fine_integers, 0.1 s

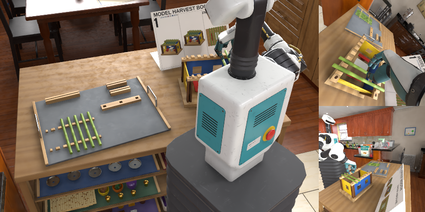R 460 -478 202, 1 0 -100, 54 84 0, 17, tips 15 31 124, 24 63 125, 6 63 125, -10 40 66, -22 39 59. Base. Camera -480 601 1076, 62 -46 -64, -61 -79 -2
45972,-47807,20187,8769,30120,61,1682,1470,3085,12409,2390,6275,12496,636,6259,12462,-990,4029,6586,-2162,3939,5907,0,0,0

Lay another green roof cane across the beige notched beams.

45965,-47798,20157,8772,30126,64,1711,1479,3118,12408,2388,6282,12495,638,6186,12458,-996,4024,6542,-2148,3940,5917,1,3,92
